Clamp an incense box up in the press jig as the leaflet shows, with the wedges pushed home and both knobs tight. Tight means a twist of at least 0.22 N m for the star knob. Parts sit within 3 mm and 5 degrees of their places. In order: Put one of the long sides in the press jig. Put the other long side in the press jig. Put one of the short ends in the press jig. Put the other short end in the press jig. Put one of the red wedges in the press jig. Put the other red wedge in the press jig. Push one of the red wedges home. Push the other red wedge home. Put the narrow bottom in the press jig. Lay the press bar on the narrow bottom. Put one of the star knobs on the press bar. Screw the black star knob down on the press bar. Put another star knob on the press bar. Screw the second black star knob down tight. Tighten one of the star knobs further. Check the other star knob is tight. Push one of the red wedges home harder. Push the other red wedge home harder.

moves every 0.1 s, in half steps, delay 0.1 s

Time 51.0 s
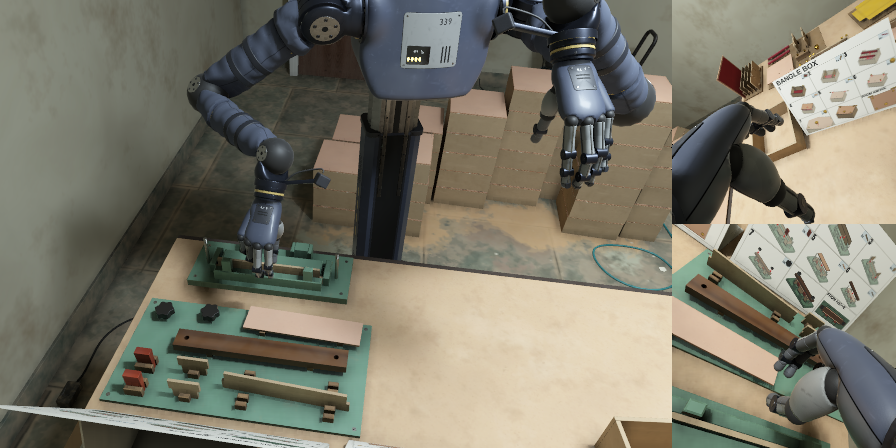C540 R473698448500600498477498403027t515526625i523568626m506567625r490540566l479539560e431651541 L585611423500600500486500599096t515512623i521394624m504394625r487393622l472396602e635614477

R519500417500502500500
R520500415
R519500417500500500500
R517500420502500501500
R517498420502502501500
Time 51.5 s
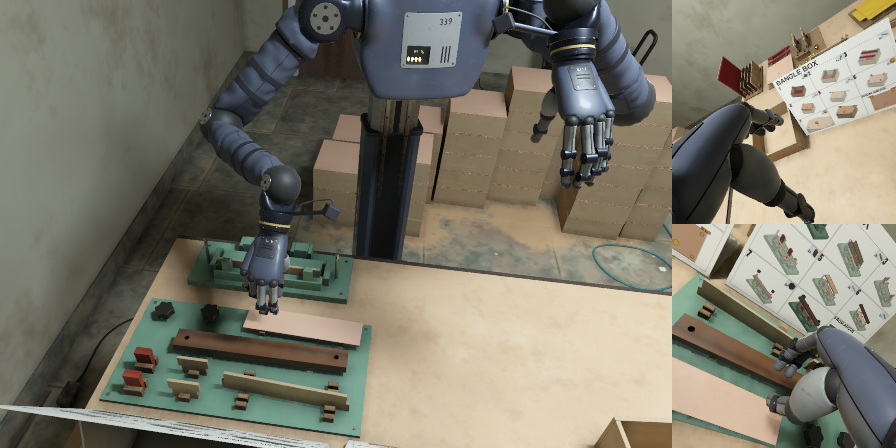C540 R478698425500600499476499403027t515526625i523568626m506567625r490540566l479539560e441659520 L585611423500600500486500599096t515512623i521394624m504394625r487393622l472396602e635614477

R518496418
R518498418
R515502419
R515504424500502500500
R514508433
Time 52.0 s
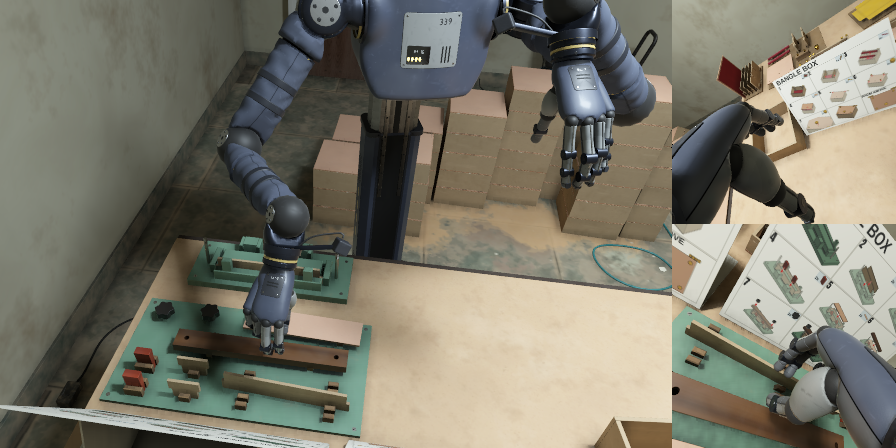C540 R482699402500600501475501403027t515526625i523568626m506567625r490540566l479539560e454661501 L585611423500600500486500599096t515512623i521394624m504394625r487393622l472396602e635614477

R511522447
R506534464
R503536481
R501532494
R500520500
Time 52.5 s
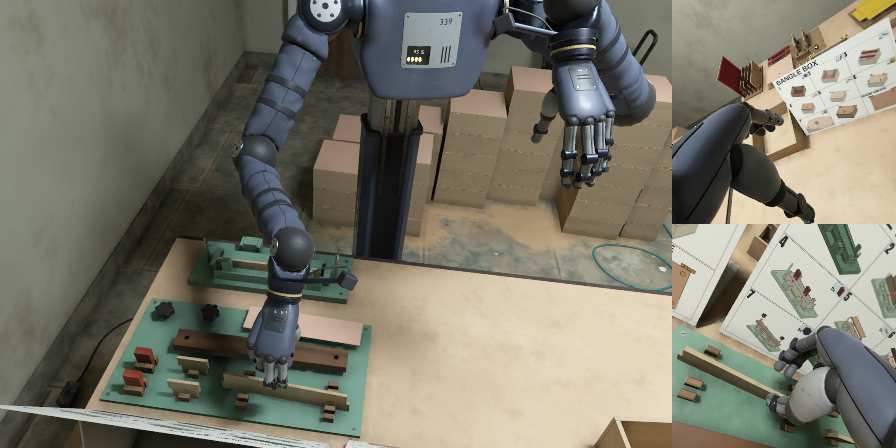C540 R484706391500600501474501403027t515526625i523568626m506567625r490540566l479539560e463660491 L585611423500600500486500599096t515512623i521394624m504394625r487393622l472396602e635614477

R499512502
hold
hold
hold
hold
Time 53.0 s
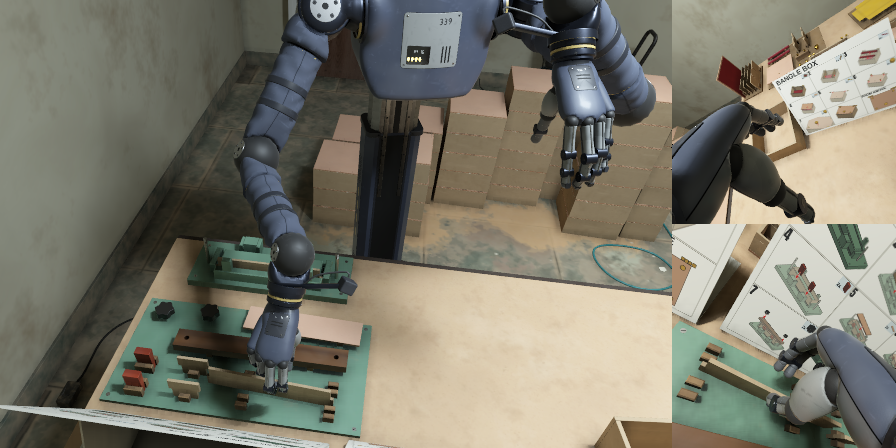C540 R484708392500600500474500403027t515526625i523568626m506567625r490540566l479539560e464661492 L585611423500600500486500599096t515512623i521394624m504394625r487393622l472396602e635614477

R496502503
R491502504
R483504506
R476506510
R474510511498500499500
R477514508
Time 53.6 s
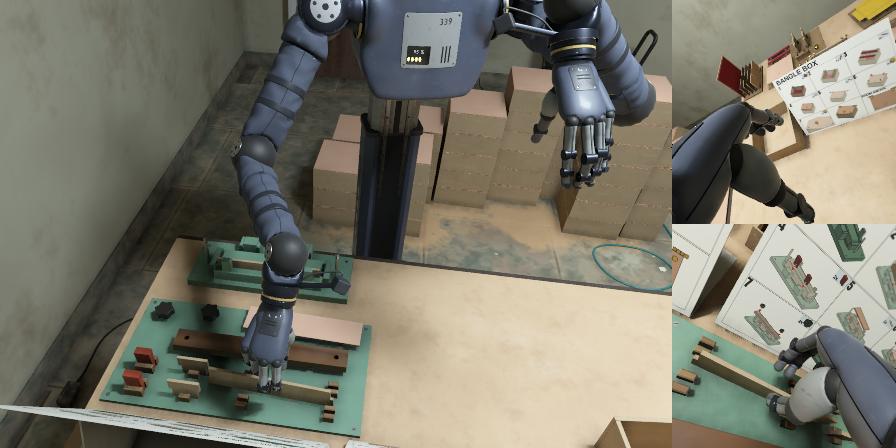C540 R481709393500600501474501403027t515526625i523568626m506567625r490540566l479539560e462661493 L585611423500600500486500599096t515512623i521394624m504394625r487393622l472396602e635614477

R485522506
R495524502
R500520500
R501514498
hold
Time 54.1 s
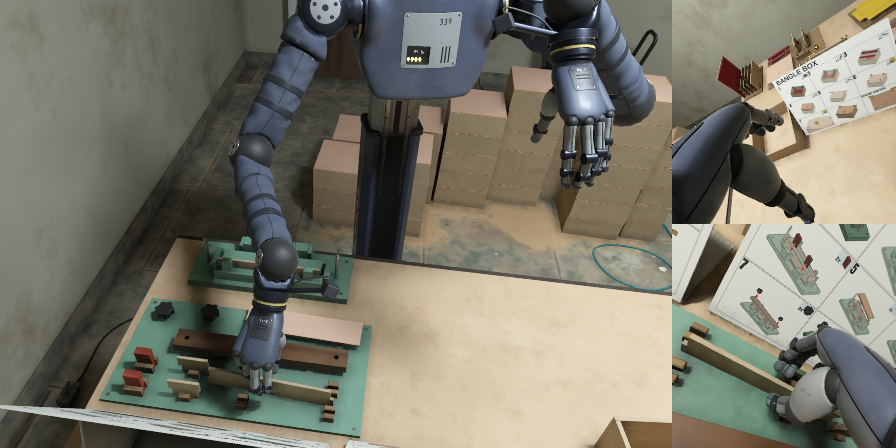C540 R477714394500600500474500403027t515526625i523568626m506567625r490540566l479539560e461662495 L585611423500600500486500599096t515512623i521394624m504394625r487393622l472396602e635614477

hold
hold
Rt500507499i500494499m500495500
hold
Ri500494500
Rt500504500i500496500m500495500
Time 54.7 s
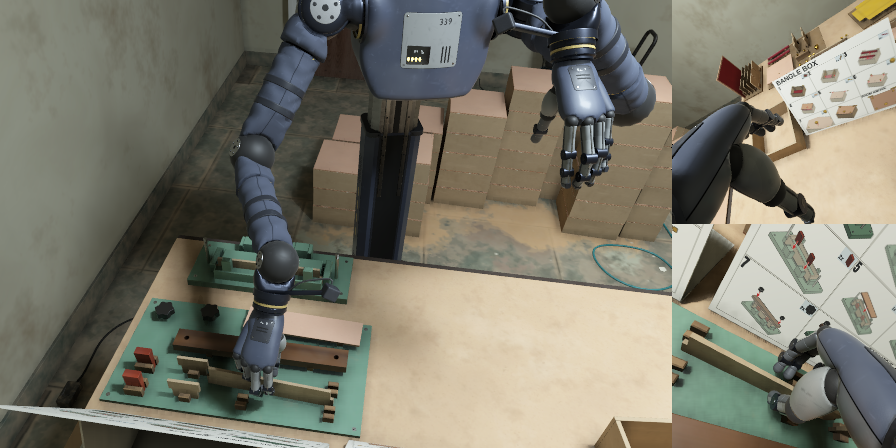C540 R478715394500600500474500403018t515530624i523563625m506564625r490540566l479539560e461662495 L585611423500600500486500599096t515512623i521394624m504394625r487393622l472396602e635614477

Rt499501500i500499500m500499500
Rt500506499i500498499m500497499r500500499l500500499
Rt500501500i500499500m500498500r500501500l500501500
Rt501508498i500496499m500496499r500500499l500500499
Rt502516494i499492498m500492497r500500497l500500498
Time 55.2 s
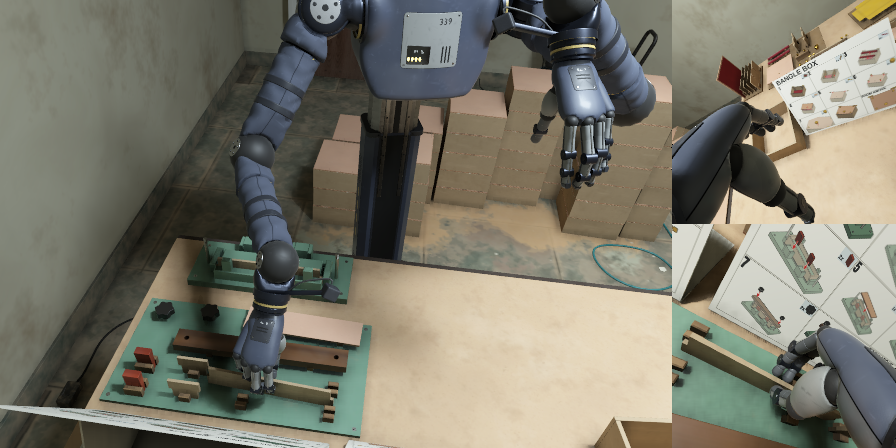C540 R478715394500600500474500403009t515536624i523560625m506560625r490540566l479539559e461662495 L585611423500600500486500599096t515512623i521394624m504394625r487393622l472396602e635614477

Rt500501500i499500500m500499500r500500501l500499500
Rt500506498i499498499m500496498r500500499l500500499
Rt501515494i499493497m499492496r500501498l500501498
Rt502522490i499489496m499489494r500500497l501501497
Rr500500497
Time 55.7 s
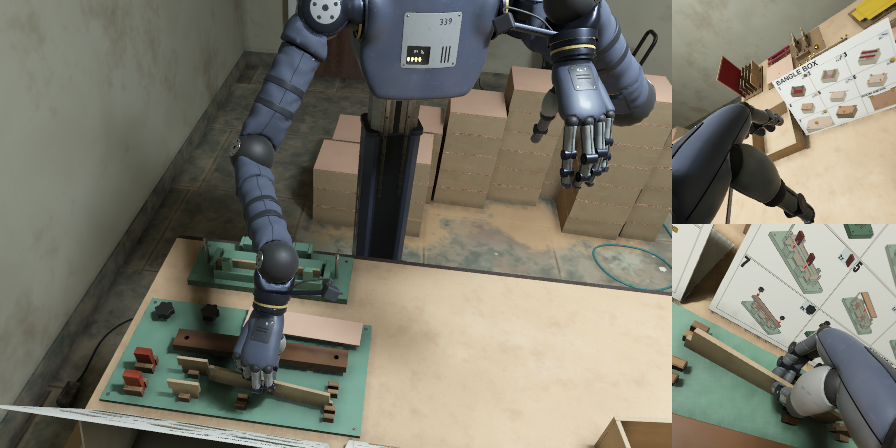C540 R478715394500600500474500403001t516540623i523557624m506557624r490540564l478539558e461662495 L585611423500600500486500599096t515512623i521394624m504394625r487393622l472396602e635614477

Rm499489495r500500497l501501498
Ri498490496m499488495l500500498
Rt502520491i498489496r500500497l500500498
Rr500501497l500500498
R499500502
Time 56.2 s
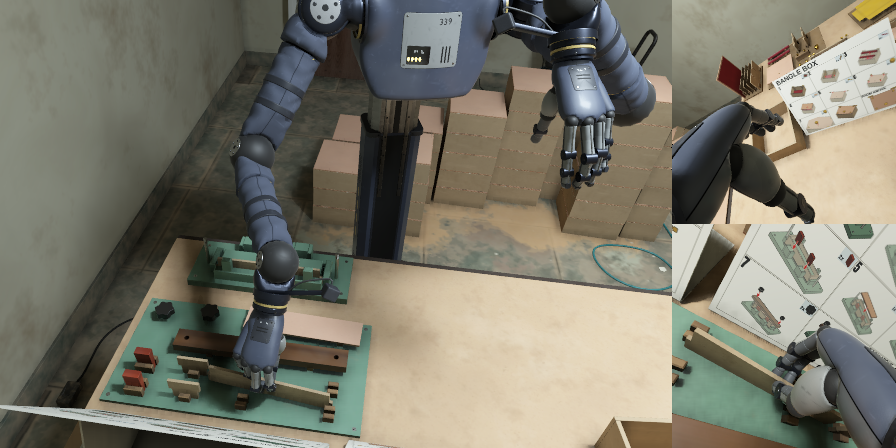C540 R478715394500600500474500403000t515541622i523556624m505556624r490540560l479540554e461662495 L585611423500600500486500599096t515512623i521394624m504394625r487393622l472396602e635614477

R499498502
R499496502t503521490r500501498l500501498e491494500
R499490502
R499484502
R500476500r499501499l500501499
